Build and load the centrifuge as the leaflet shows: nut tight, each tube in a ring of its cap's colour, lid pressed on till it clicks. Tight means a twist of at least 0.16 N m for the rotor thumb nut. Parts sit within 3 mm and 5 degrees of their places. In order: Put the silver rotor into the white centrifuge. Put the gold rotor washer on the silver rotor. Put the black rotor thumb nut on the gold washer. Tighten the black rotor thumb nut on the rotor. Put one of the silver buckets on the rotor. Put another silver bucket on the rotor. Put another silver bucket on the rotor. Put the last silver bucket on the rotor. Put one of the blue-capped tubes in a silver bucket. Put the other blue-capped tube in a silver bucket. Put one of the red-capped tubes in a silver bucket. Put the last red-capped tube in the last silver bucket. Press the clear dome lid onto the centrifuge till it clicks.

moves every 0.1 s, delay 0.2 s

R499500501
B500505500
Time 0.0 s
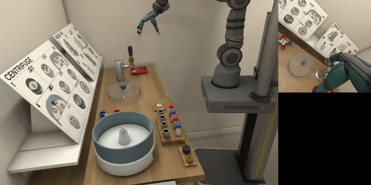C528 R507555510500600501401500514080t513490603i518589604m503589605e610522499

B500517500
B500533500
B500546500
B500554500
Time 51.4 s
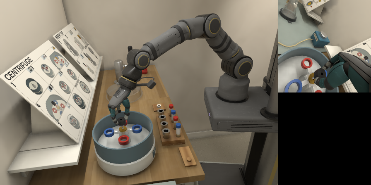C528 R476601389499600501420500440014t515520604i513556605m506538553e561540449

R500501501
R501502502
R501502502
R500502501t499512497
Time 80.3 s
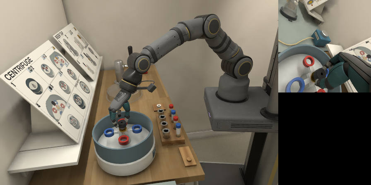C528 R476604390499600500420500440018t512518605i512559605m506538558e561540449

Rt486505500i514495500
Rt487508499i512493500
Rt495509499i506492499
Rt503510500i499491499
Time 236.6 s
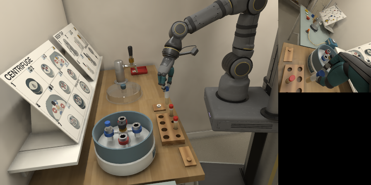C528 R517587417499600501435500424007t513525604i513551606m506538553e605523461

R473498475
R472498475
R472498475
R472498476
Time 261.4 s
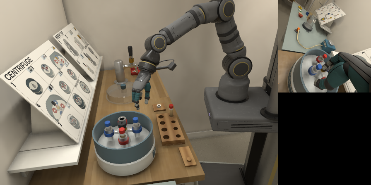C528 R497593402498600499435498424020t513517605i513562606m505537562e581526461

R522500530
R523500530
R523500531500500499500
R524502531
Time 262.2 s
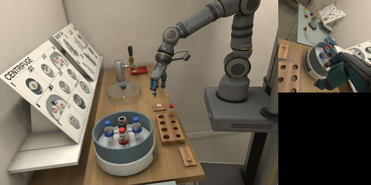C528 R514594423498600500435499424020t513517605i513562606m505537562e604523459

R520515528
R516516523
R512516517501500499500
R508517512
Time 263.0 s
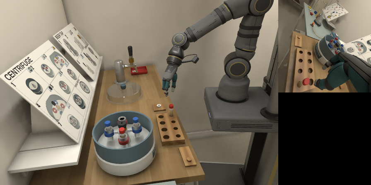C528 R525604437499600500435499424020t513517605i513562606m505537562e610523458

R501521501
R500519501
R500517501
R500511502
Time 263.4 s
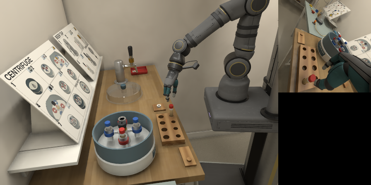C528 R526612438499600500435500424020t513517605i513562606m505537562e606523460

hold
hold
hold
hold
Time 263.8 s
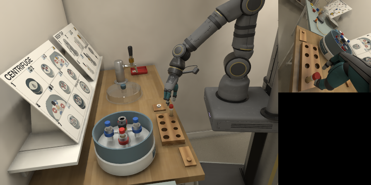C528 R526616438499600500435500424020t513517605i513562606m505537562e604523460

hold
R499499500
R498500500
hold
R499500500
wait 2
R500501500
R499503500
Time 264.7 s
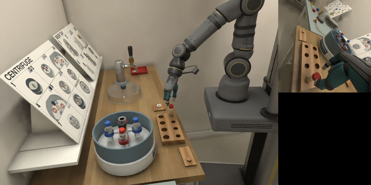C528 R526616438499600500435500424020t513517605i513562606m505537562e604523461

R499505500
R500506500
R500506501
R500506501
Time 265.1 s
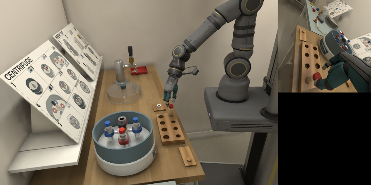C528 R526617437499600500435500424020t513517605i513562606m505537562e603523461

R500506501
R500507500
R500506500
R499505500
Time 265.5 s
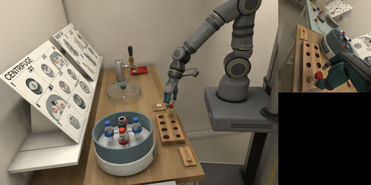C528 R526619438499600500435500424020t513517605i513562606m505537562e601523461

hold
hold
hold
Rt500503500i500496500
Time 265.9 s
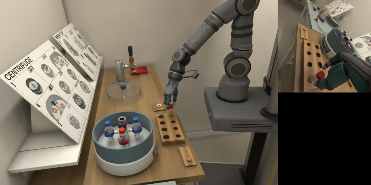C528 R526621437499600500435500424019t513517605i513562606m505537562e600523462

Rt500506500i500493500
Rt500506500i500493500
Rt500506500i500493500
Rt500505500i501493500
Rt500505500i501493500
Rt500503499i500496499
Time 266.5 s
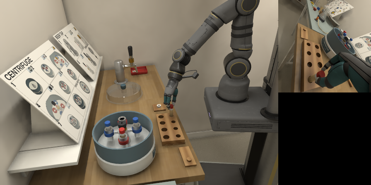C528 R526621437499600500435500424009t513524605i513554606m505537562e600523462

Rt500507498i500492497m500500499
Rt501511496i502489495m500500497
Ri502490496
Rt501512497i502489497m500500497
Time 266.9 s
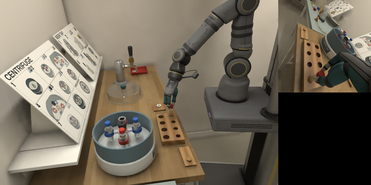C528 R526621437499600500435500424007t513524605i513551606m505537562e600523462

Rm500500497
hold
hold
Rm500500497
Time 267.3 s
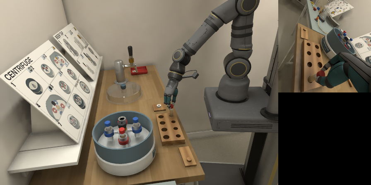C528 R526621437499600500435500424006t513525605i513551606m505537558e600523462

hold
hold
R500495501m500500498
R500490501
R500485501
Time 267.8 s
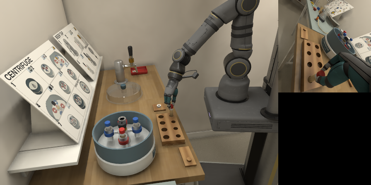C528 R526621437499600500435500424007t513525605i513551606m505537555e600523462

R500482501
R500479501
R500476500
R499473500
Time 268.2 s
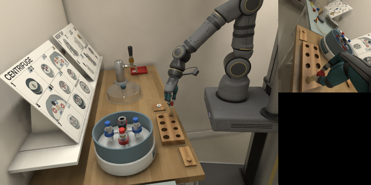C528 R526616438499600500435500424007t513525605i513551606m506537553e605523460

R499471500
R499470500
R497470499
R492469496
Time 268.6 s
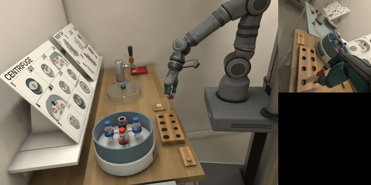C528 R526606437499600500435500424006t513525605i513551606m506537553e611523458

R487468493
R481468489
R478471486
R475478484
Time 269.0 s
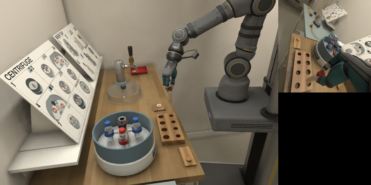C528 R523595436499600501435500424006t513525605i513551606m506537553e612523458

R475485483
R473492482
R472496481
R471498480
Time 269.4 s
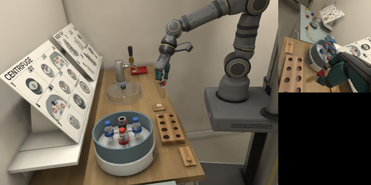C528 R515588430499600501435500424006t513525605i513551606m506537553e604523460

R470498480
R469498479
R467498478
R468499478
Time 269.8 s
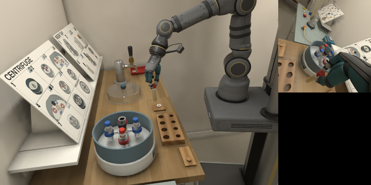C528 R505587423500600501435500424006t513525605i513551606m506537553e592524462

R469500479
R470500480
R471500480
R472500482
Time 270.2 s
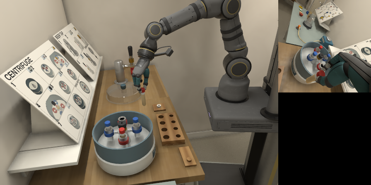C528 R493587415500600501435500424006t513525605i513551606m506537553e579527463

R474500483t502511497m500501499
R476500484
R479500486
R482501488
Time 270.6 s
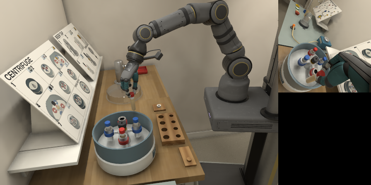C528 R484587408500600501435500424007t513525605i513551606m506538553e569532461

R484502489
R486503491
R488503493
R492502496
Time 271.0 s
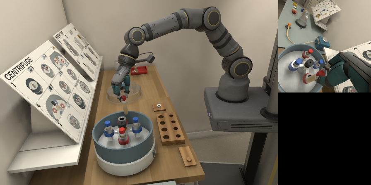C528 R477587403500600501435500424007t514525605i513551606m506538552e562537458

hold
hold
hold
hold
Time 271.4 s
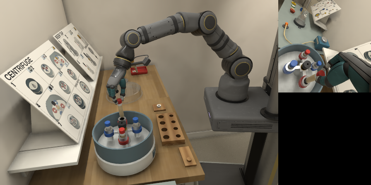C528 R474588402499600501435500424007t514525605i513551606m506538552e560539457

hold
R501499501
R501498501
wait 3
R500500501
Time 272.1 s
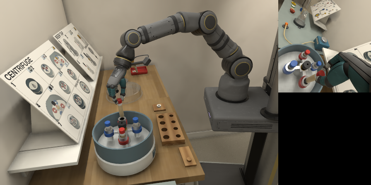C528 R475588402499600500435500424007t514525605i513551606m506538552e561539457

R501502502499500502500
R502504502498500503500
R502505503498500503500
R501506502498500502500
R500506501
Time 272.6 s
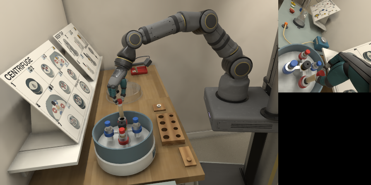C528 R475589402497600499435497424007t514525605i513551606m506538552e562537459

R500506501
R500507501
R500507501
R500506501
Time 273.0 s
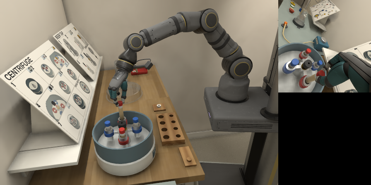C528 R475591402496600498435496424007t514525605i513551606m506538552e562537459

R500506501
R500506501
R500507500
R500506500
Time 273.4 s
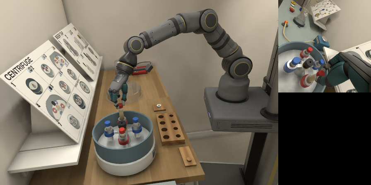C528 R475594402496600498435495424007t514525605i513551606m506538552e562538459

R500506501
R500506501
R500507501
R501507501
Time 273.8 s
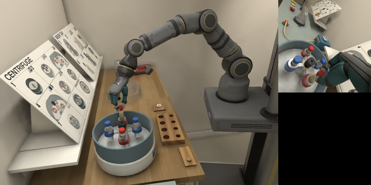C528 R475596402496600498435495424007t514525605i513551606m506538552e561538459

R501507501
R500507501
R500506501
R500506501
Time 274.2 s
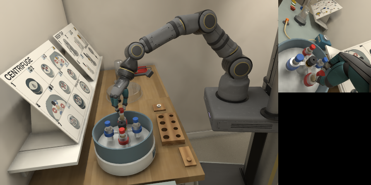C528 R475599402496600498435495424007t514525605i513551606m506538552e561538460

R500506501
R500507501
R500507501
R500506501
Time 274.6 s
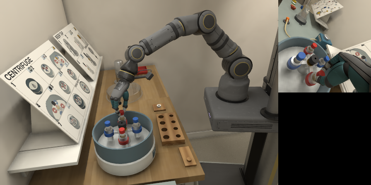C528 R475602402496600498435496424007t514525605i513551606m506538552e560539460

R500506501
R500499501
hold
hold
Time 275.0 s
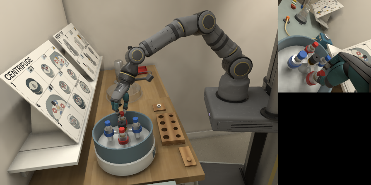C528 R475603402495600498435495424007t514525605i513551606m506538552e560539460

hold
hold
hold
Rt500509498i501491497
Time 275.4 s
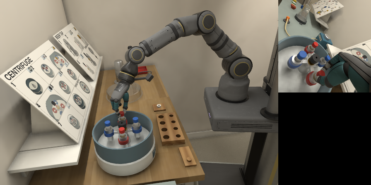C528 R475602402496600498435495424007t514525605i513551606m506538552e560539460

Rt500503499i500496499
Rt500499500i500501500
Rt500499500i500501500
Rt500499500i500502500
Rt500498500i500502500
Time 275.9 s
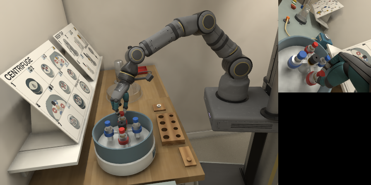C528 R475602402496600498435496424009t514523605i513553606m506538552e560539460

Rt500495500i500506500m500500501
Rt500492500i500509500m500499504
Rt500495499i500507499m500500505
Rm500500505
Rt499500500m500500505
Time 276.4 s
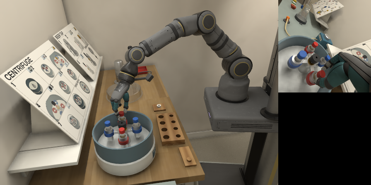C528 R475602402496600498435496424018t513518605i513560606m506537555e560539460

Rm500499504
R500499501m500499504
R500491501i500499500
R501481501
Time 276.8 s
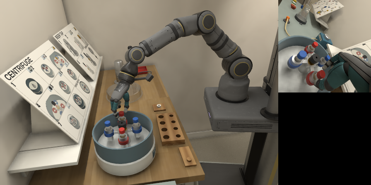C528 R475602402496600498435496424020t513517605i513562605m506537561e560539460

R501472501
R501471501
R500479501
R500489500
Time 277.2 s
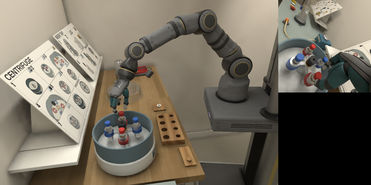C528 R475596402495600498435495424019t513517605i513561605m506536563e562537459

hold
hold
R500499501
hold
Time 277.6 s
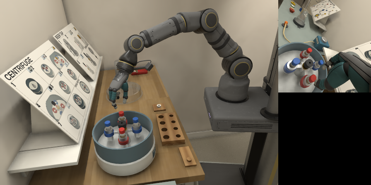C528 R475592402496600498435496424019t513517605i513561605m506536563e562537459

Rt500498500i500504501m500500502
Rt500490501i502512502m499503516
Rt500480501i504518501m498520535
Rt500477498i506522498m499540537
Rt500482497i505516497m501549525
Rm502531509
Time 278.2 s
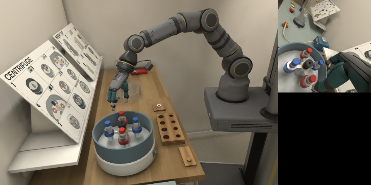C528 R475592402496600498435496424054t513499605i517580606m504553597e562537459

Rm501518501
hold
hold
R499499506500501500500t500502501i500499501m500499500
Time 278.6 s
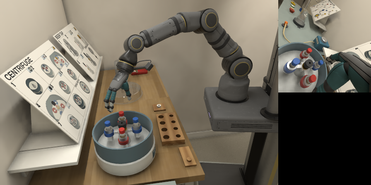C528 R475592402496600498435496424080t512490603i520589604m505588606e562537459

R499499511500503500500t500501501m500499500
R498498517500504500500i500499501m501500500
R498498519500505500500m500500499
R498498522500506500500
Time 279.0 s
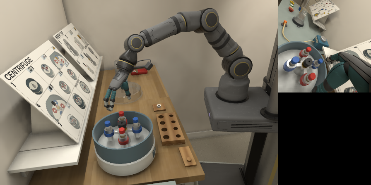C528 R475592405496600498433496426080t512490604i520588605m505588606e563536460

R498499524500507499500t500501500i500499500m500499500
R498499527500508499500i501500500
R497499530500508499500t500502501m500498501
R497498532500509500500i500502499
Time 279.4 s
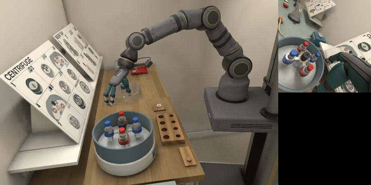C528 R474591413496600498427496432080t512492604i520584606m505587605e566535462

R497498533500509500500t500502501i500500499m500498500
R497498534500510500500i500502499
R497499536500510499500t500502500i500501499m500498499
R496498538500511499500t500503501i500504499m500499500
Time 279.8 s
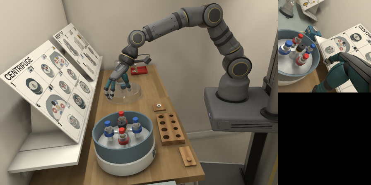C528 R473591424496600499420496440078t513493604i520582606m505585605e569533465

R496499539500511499500t500507502i500501500m500497501
R496499540501512499500t500501500i500500499m500499500
R496500541501512499500t500502500i500502499m500498500
R496501542500512499500t500497499i500502499
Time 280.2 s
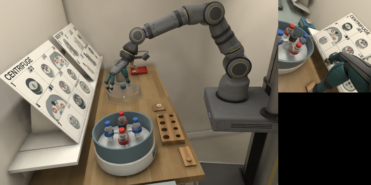C528 R472591437497600499413497451072t513498606i520583606m505583606e571531467

R496501544500512500500t500501499i500497499m500498500
R495502545500512500500t500502500i500498500
R495503547500512500500t500500499
R495505548500512499500t500499500i500499500
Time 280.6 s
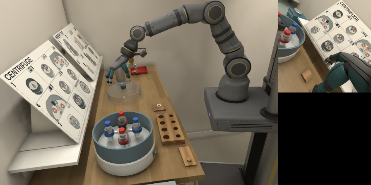C528 R470591452497600500406497465070t513498605i520581605m505581605e572531469

R496506548500513499500t500504501i500496501m500498500
R496507547501513499500t500502500i500498500
R496508545501512499500t500501500m500499500
R496509543500512499500t500504500i500499500m500498500
